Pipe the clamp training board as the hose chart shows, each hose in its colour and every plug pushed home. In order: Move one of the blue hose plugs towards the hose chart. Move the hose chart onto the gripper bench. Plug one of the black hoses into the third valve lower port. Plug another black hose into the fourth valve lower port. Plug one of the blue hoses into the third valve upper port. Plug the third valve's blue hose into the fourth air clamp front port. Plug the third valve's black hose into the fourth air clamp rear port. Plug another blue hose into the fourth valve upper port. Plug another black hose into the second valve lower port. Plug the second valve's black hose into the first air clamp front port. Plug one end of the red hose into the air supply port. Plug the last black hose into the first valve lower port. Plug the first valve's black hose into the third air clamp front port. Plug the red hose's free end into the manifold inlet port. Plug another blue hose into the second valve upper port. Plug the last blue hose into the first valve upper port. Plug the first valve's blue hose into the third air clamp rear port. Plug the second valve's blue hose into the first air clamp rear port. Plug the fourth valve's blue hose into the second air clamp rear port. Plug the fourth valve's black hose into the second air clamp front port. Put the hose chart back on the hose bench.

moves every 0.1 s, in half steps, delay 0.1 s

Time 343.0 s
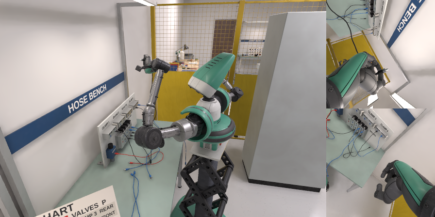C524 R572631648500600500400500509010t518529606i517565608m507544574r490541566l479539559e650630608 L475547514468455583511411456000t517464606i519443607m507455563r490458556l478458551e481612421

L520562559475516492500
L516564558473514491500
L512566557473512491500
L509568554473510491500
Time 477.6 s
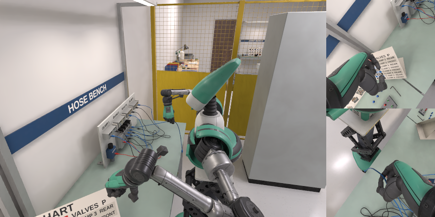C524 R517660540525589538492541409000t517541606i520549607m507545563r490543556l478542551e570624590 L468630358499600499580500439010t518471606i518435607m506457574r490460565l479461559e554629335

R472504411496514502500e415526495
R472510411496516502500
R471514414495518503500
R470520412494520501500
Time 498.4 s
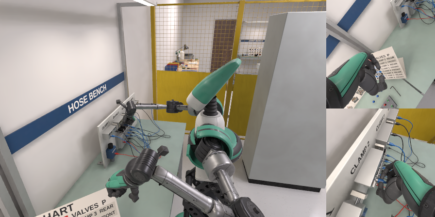C524 R425669546450586489521525595000t516536605i519557608m506545563r490543556l478542551e517640566 L468630358499600499580500439010t518471606i518435607m506457574r490460565l479461559e554629335

R486498503
R486498503
R486498503
R482500504
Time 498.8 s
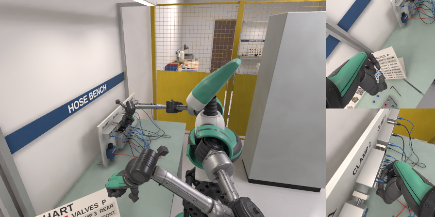C524 R424669546450586489521525594000t515536605i519557608m506545563r490543556l478542551e516640565 L468630358499600499580500439010t518471606i518435607m506457574r490460565l479461559e554629335

R479500503t506518490
R480500505
Rt505518489
R488500503
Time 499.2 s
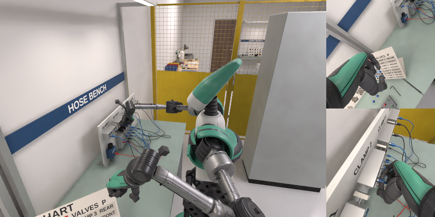C524 R424669546450586489521525595000t514536605i518557608m506545563r490543556l478542551e516640564 L469630358499600499579501439010t518471606i518435607m506457574r490460565l479461559e554629335

R495498503
R501498502
R506498499
hold
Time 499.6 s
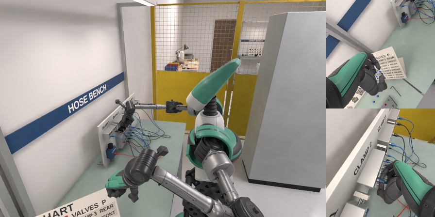C524 R424669546450586489521525595000t515536605i519557608m506545563r490543556l478542551e516640565 L468630358499600499580500439010t518471606i518435607m506457574r490460565l479461559e554629335

R504498500
Rt504516490i503483488
Rt504513492i503486490r500500499
Rt503511494i502488493
Rt501504498i501496498r499500500
Rt499500500i500501500r500500501
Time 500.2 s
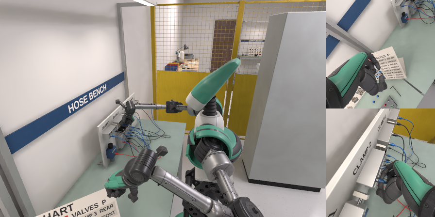C524 R424669546450586489521525595000t516536605i519557608m506545563r490543556l478542551e517640565 L467630358499600499580500439010t518471606i518435607m506457574r490460565l479461559e554629335

Rt500499500
Rt500498500i500502500
Rt500497500i500502500
Rt500494500i499507499m500499502r500499501l500499501
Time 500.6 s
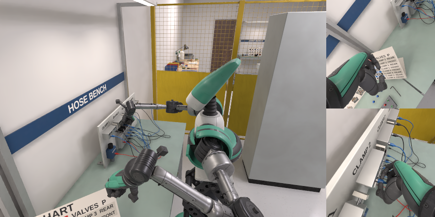C524 R425668546450586489521525595004t516533606i519559609m506545563r490543556l478542551e517640565 L468630358499600499580500439010t518471606i518435607m506457574r490460565l479461559e554629335

Rt501494501m500499505r500498504
Rt501498500m500500506r500500504l500499504
Rt501500500m500500506r500499504l501499503
Rt501501500m500500506l501499506
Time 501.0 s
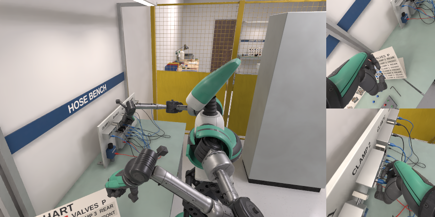C524 R425668546450586489521525595011t516529606i518565608m506545569r490542561l478540554e517640565 L468630358499600499580500439010t518471606i518435607m506457574r490460565l479461559e554629335

R505498497499492503500m500499505r500500502l501499504
R510494497498484505500i500499500r500500502l500500504
R517490498498474510500r500500502l500500502e541498538
R521486497496464515500r500500502e554496547
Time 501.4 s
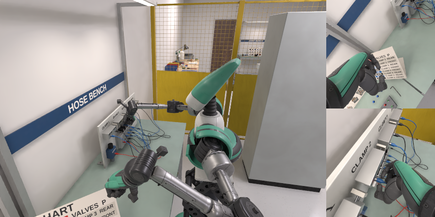C524 R426667545448584483511526596010t517529606i518565608m506544574r490541563l478539559e521640569 L468630358499600499580500439010t518471606i518435607m506457574r490460565l479461559e554629335

R529484495496456520500r500500502
R535480494495450522500r500499501
R541478493497446526500r500499501
R546476493496446529500r500499501
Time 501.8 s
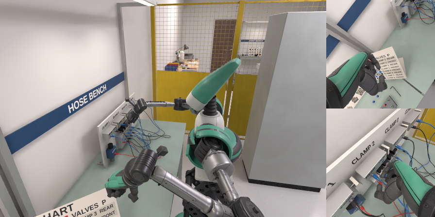C524 R433664543445575463474527593010t517529606i518565608m506544574r490541565l478539559e537640580 L468630358499600500580500439010t518471606i518435607m506457574r490460565l479461559e554629335

R550476493498450532500
R551474495498452537500t500497500i500503500
R554476496499452538500t499492501i499508500
R554476500498454541500t498487501i498513500
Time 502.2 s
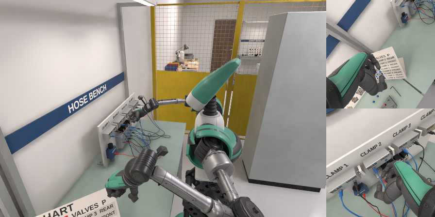C524 R443658541445561443439516577015t517526607i517568608m506544574r490540566l478539559e560634588 L468630358499600500580500439010t518471606i518435607m506457574r490460565l479461559e554629335

R555478504498456541500t497485508i497516509
R554480509499460543500t498485514i498517517
R550484511499466538500t499487515i500509514
R546490511501474533500t502493509
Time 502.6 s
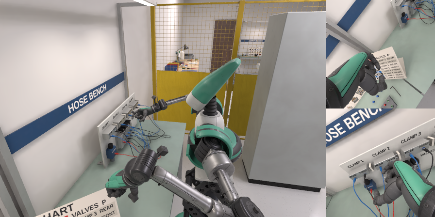C524 R454654541448546428418496557044t514507621i515589623m506544574r490540566l478539559e579622589 L468630358499600500580500439010t518471606i518435607m506457574r490460565l479461559e554629335

R541492511502476528500t502496504i500502502
R550496516504474531500t501499501
R566500526508470539500e552504488
R581502538515468544500t499499500
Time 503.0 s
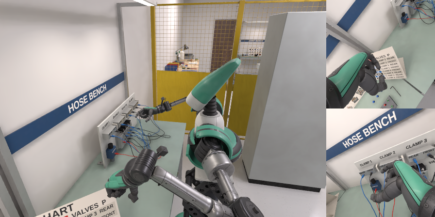C524 R465652545452537421413474541049t516504624i515591625m506544574r490540566l478539559e589619587 L468630358499600500579500439010t518471606i518435607m506457574r490460565l479461559e554629335

R593510548523466542500
R599520561532466538500
R598530572540468532500
R591542582545470525500
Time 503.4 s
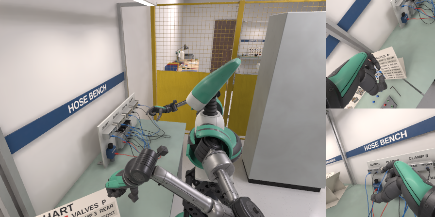C524 R485656556459542419417445513049t515503625i515591625m506544574r490540566l478539559e597616583 L468630358499600499580500439010t518471606i518435607m506457574r490460565l479461559e554629335

R584554586549474518500
R570570584552474510500e498502501
R556584582554474505500
R539594575555474502500
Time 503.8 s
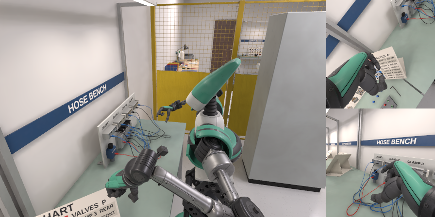C524 R500670574468566432424439477049t515503625i515591625m506544574r490540566l478539559e598615583 L468630358499600499580500439010t518471606i518435607m506457574r490460565l479461559e554629335

R523602565554472500500
R508608552553468499500
R499612543551462500500
R497604530542462499500
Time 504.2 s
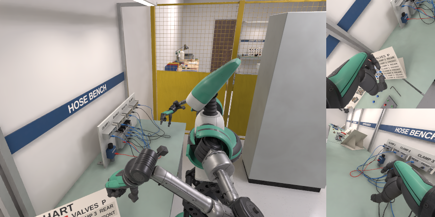C524 R504693586480586454434453441049t515503625i515591625m506544574r490540566l478539559e587621587 L468630358499600499580500439010t518471606i518435607m506457574r490460565l479461559e554629335

R497592517532464498500
R498574505522470496500
R497556499516476497500
R499534498510484497500
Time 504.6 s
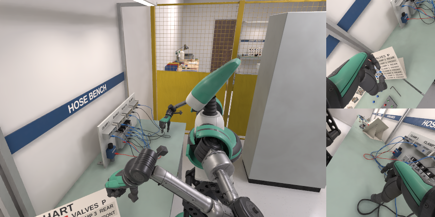C524 R504709588491594466448466421049t515503625i515591625m506544574r490540566l478539559e577628589 L468630358499600499580500439010t518471606i518435607m506457574r490460565l479461559e554629335

R500514500
hold
hold
hold
hold
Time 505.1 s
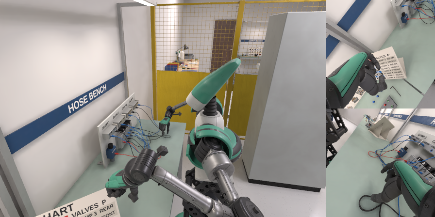C524 R504711588492594467451468419049t515503625i515591625m506544574r490540566l478539559e575629589 L468630358499600499580500439010t518471606i518435607m506457574r490460565l479461559e554629335

hold
R499498498
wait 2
R500502500
R503512501
R504526500
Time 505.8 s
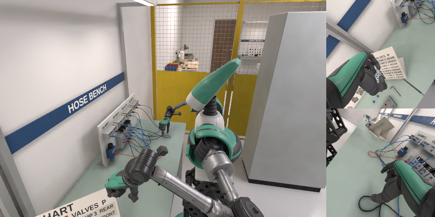C524 R504711588492594467451468419049t515503625i515591625m506544574r490540566l478539559e575629589 L468630358499600499580500439010t518471606i518435607m506457574r490460565l479461559e554629335

R503534501
R503534501
R503526501
R502518499
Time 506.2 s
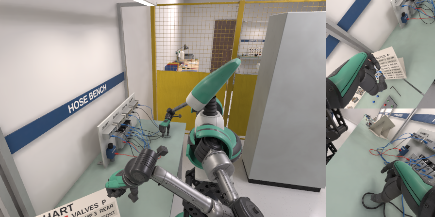C524 R505718588492594467451468419049t515503625i515591625m506544574r490540566l478539559e572632589 L468630358499600499580500439010t518471606i518435607m506457574r490460565l479461559e554629335

hold
hold
R500500500
hold
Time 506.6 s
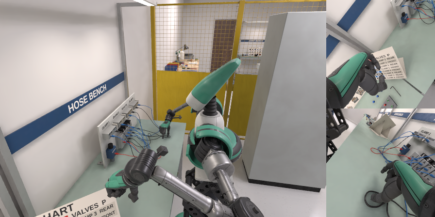C524 R505719588492594468451468419049t515503625i515591625m506544574r490540566l478539559e572632589 L468630358499600499580500439010t518471606i518435607m506457574r490460565l479461559e554629335

hold
R500502500
R500504500
hold
Rt499500500
R505502497
R511502495500498500500
R519502493500496500500
R527502491500496500500
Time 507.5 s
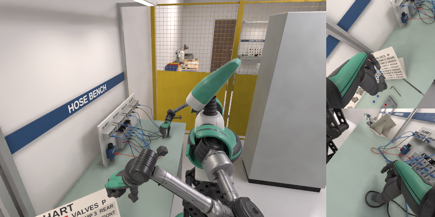C524 R506719588493595468451469418049t513503624i515591625m506544574r490540566l478539559e573631589 L468630358499600499580500439010t518471606i518435607m506457574r490460565l479461559e554629335

R534502488498496501500t502499500
R540502481497494499500
R540502469499492498500
R540502458500490500500t503499499
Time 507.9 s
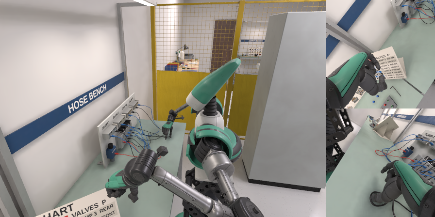C524 R513719585494594468454469417048t513504624i515591625m506544574r490540566l478539559e578628589 L468630358499600499580500439010t518471606i518435607m506457574r490460565l479461559e554629335

R533502448498490501500
R526502443497492499500t504498500
R518500438499492498500
R514502438499492498500
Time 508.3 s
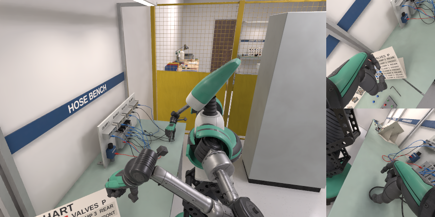C524 R518720574496595468460469414048t512504624i515591625m506544574r490540566l478539559e582625588 L468630358499600499580500439010t518471606i518435607m506457574r490460565l479461559e554629335

R509502437497492499500t506498500
R505502437497492499500
R501502437498490501500t507500501
R496502437498490501500t507500501
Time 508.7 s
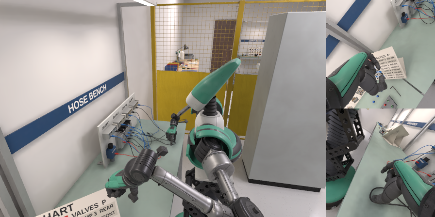C524 R519719562498595468466469411051t513501624i515591625m506544574r490540566l478539559e583624588 L468630358499600499580500439010t518471606i518435607m506457574r490460565l479461559e554629335

R492502439497492499500t507501501
R492502437497492499500t507503501
R492502439497492499500
R491502440497492499500t506504500
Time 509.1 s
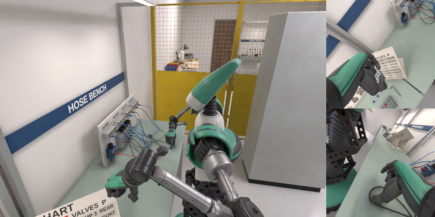C524 R518719551500595468471469409052t515500624i515591625m506544574r490540566l478539559e582625588 L468630358499600499580500439010t518471606i518435607m506457574r490460565l479461559e554629335

R490502438497492499500t506504500
R492502437497492499500t506505500
R492500439497492499500
R492500439497492499500
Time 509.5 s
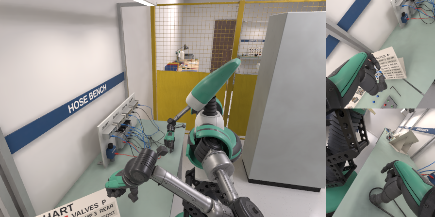C524 R515719538503595468478469407050t516502624i515591625m506544574r490540566l478539559e578628589 L468630358499600499580500439010t518471606i518435607m506457574r490460565l479461559e554629335

R492500437497492499500
R491500440498492501500
R492500439498492501500t503503501
R492500439500492500500
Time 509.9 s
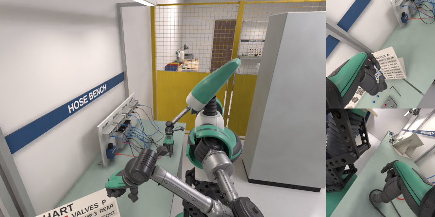C524 R514719526505595468484469406049t518503624i515591625m506544574r490540566l478539559e573632589 L468630358499600499580500439010t518471606i518435607m506457574r490460565l479461559e554629335

R492502439499492498500t502504501
R492502439497492499500t502504500
R492502439497490499500t501504500
R492500439498490501500
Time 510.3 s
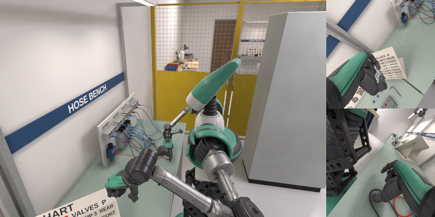C524 R512719514507595468490469405049t517503625i515591625m506544574r490540566l478539559e567638588 L468630358499600499580500439010t518471606i518435607m506457574r490460565l479461559e554629335

R492500439498492501500t500503500
R493500441498492501500
R495500453t500502500
R496500469500496500500
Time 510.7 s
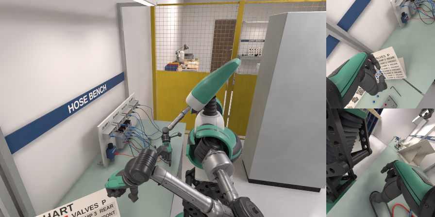C524 R511719503509595469497469405049t516503624i515591625m506544574r490540566l478539559e560643586 L468630358499600499580500439010t518471606i518435607m506457574r490460565l479461559e554629335

R498502483
Rt500503501
hold
hold
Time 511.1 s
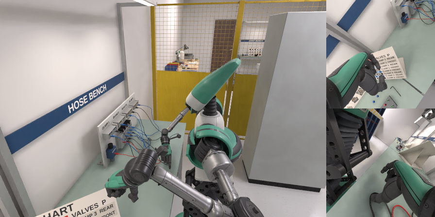C524 R510719500510595469498469405049t515503625i515591625m506544574r490540566l478539559e559644586 L468630358499600499580500439010t518471606i518435607m506457574r490460565l479461559e554629335

R500488500498494501500
R502476499496486502500t501503500
R502460499495478504500t501500500
R500448504496470506500t500498499
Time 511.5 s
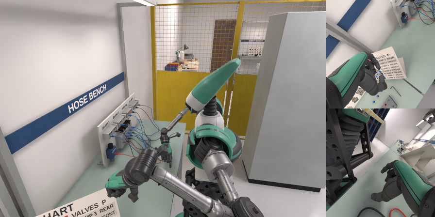C524 R511715499511594469506468406046t516506625i515591625m506544574r490540566l478539559e558643586 L468630358499600499580500439010t518471606i518435607m506457574r490460565l479461559e554629335

R498438519502464508500
R493436537505460511500t499499499i500497497
R487448555512460514500t500504494i501492488
R482460567517462516500t500510486i501488483
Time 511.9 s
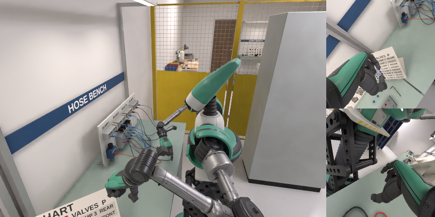C524 R509703506511596475534472410044t515505623i515586621m506544574r490540566l478539559e556639587 L468630358499600499580500439010t518471606i518435607m506457574r490460565l479461559e554629335

R481472574520462514500t500511484i501490486
R479480579520462514500t500510488i501490494
R477482580523462515500t501511495i501490499
R479482579523462515500t501509498i501490500
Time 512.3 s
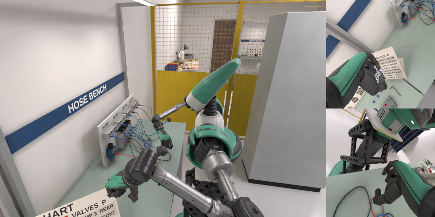C524 R505698522504599490559490420023t516520607i517571608m506544574r490540566l478539559e554636587 L468630358499600499580500439010t518471606i518435607m506457574r490460565l479461559e554629335

R480482577524460513500t502509499i501495500
R479486575523456511500t500500499i500498499
R478492573524454508500t500503498i501493496m500500498r500500498l501500498
R478502569525452506500t500497500i500499500m500500501r499500500l501500500
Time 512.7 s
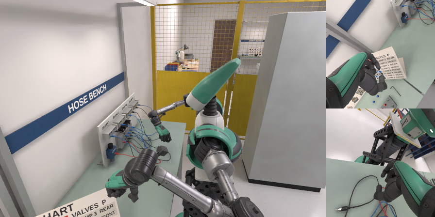C524 R500695538496600505580506440013t517526606i518565607m506544573r490540566l479539559e551635587 L468630358499600499580500439010t518471606i518435607m506457574r490460565l479461559e554629335

R484520550521450501500t501502500i500500501m500500501r500500501l500500501
R491536527515448495500t500503500i500498501m500500501r500500501l500500501e460510486
R496544511513448489500t501510497i502491496m500500497r500500497l500500498
R499542503510448488500t500501500i500501500m499500500r500501500l501500500
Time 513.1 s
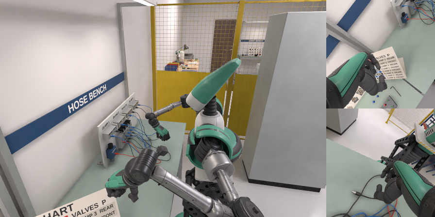C524 R498701545495599515596509473007t517530605i518561606m506543573r490540565l479539559e544637584 L468630358499600499580500439010t518471606i518435607m506457574r490460565l479461559e554629335

R504534498509454487500t500499501m500500501r500500501l500500501
R505524496507462488500e465506484
R503516496506472490500e471498487
R502510499505480493500e478494491
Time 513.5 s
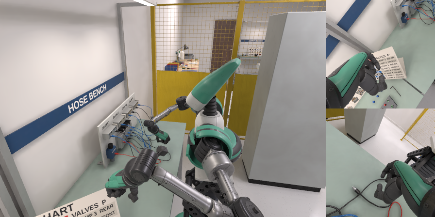C524 R499707545498598519600502501010t517529606i518565607m506543574r490540566l478539560e537638581 L468630358499600499580500439010t518471606i518435607m506457574r490460565l479461559e554629335

hold
hold
R500500500500500500500
hold
R498502501500502500500t500501500i500499500
